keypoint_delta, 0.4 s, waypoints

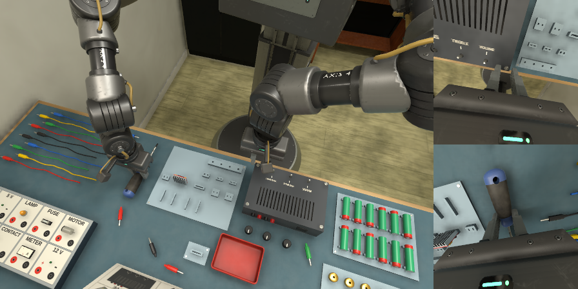R -250 702 332, 0 100 0, -95 0 32, 27. L 111 629 330, 0 100 0, -95 0 32, 22. Base. Camera 719, -1 85 53, 100 2 0

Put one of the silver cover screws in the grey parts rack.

R500500500524500492477500508 L500500500 B500500500
